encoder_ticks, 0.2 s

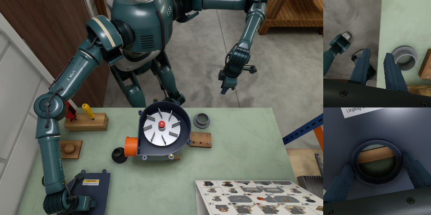R joints 74 69 -96 45 -79 71 15, 425 -650 790, 0 0 -100, 65 76 0, 77. L joints 101 35 -103 102 -83 81 106, 450 127 922, 0 0 -100, 64 -77 0, 24. Torso joints 355. Base. Camera 655 -418 1635, -39 31 -87, 64 77 -1
2891,2832,952,2563,1153,2855,2220,77,3192,2446,872,3214,1105,2971,3250,24,355,0,0,2048

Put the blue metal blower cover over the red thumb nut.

2903,2841,953,2582,1143,2865,2226,67,3192,2446,872,3215,1105,2971,3250,24,355,0,0,2048
